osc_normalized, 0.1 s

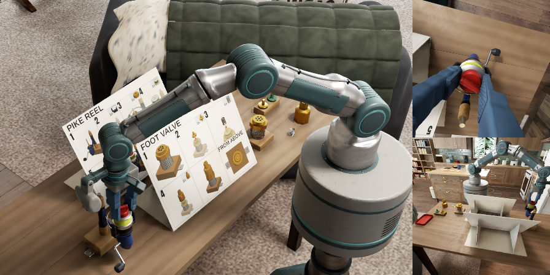R 332 659 203, -1 7 -100, -3 100 7, 34. Base. Camera -566 1268 1410, 52 -55 -66, -71 -71 3

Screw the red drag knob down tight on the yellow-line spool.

[0.026, -0.012, -0.003, 0.000, -0.001, -0.358, 0.42, 0.000, 0.000, 0.000]
